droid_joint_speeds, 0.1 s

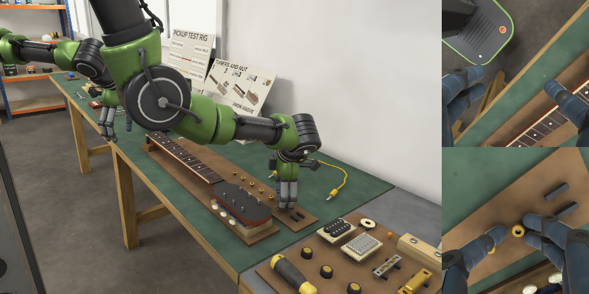R joints 6 10 65 41 -65 96, 534 -199 23, 0 0 -100, -45 -89 0, 19, tips 0 -18 146, 12 17 147, -12 17 147. L joints -43 -42 129 -40 -81 -95, 222 187 150, 1 0 -100, 79 62 0, 65, tips 0 42 145, 12 -41 147, -12 -41 147. Torso joints 842. Base. Camera 13 -708 505, 49 77 -42, 85 -53 2

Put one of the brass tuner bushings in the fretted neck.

[0.00, 0.00, 0.00, 0.00, 0.00, 0.00, 0.93, 0.000, 0.000, 0.000, 0.000, 0.000, 0.000, 0.000, 0.000, 0.000, 0.00, 0.00, 0.00, 0.00, 0.00, 0.00, 0.47, 0.000, 0.000, 0.000, 0.000, 0.000, 0.000, 0.000, 0.000, 0.000, 0.000, 0.000, 0.000, 0.00]
